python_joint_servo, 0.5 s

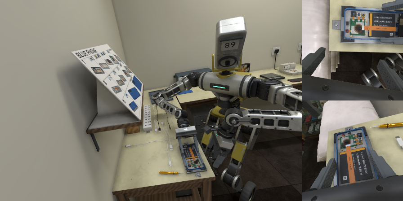R joints 65 37 -86 118 -147 42 43, 447 32 33, 50 66 -56, 80 -60 0, 68. L joints 93 56 -94 120 84 -67 19, 428 149 69, 25 -27 -93, -73 -68 0, 108. Torso joints 331. Base. Camera 899 425 612, -51 -75 -41, -77 62 -17
right.servo_j([1.135, 0.646, -1.498, 2.058, -2.561, 0.740, 0.746])
right.gripper.move(0.068)
left.servo_j([1.624, 0.970, -1.639, 2.100, 1.461, -1.178, 0.331])
left.gripper.move(0.108)
torso.move(0.331)
base.move(0.000, 0.000, 0.000)

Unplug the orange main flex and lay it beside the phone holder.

right.servo_j([1.134, 0.644, -1.504, 2.052, -2.557, 0.743, 0.744])
left.servo_j([1.636, 0.853, -1.620, 1.932, 1.598, -1.270, -0.033])
left.gripper.move(0.096)
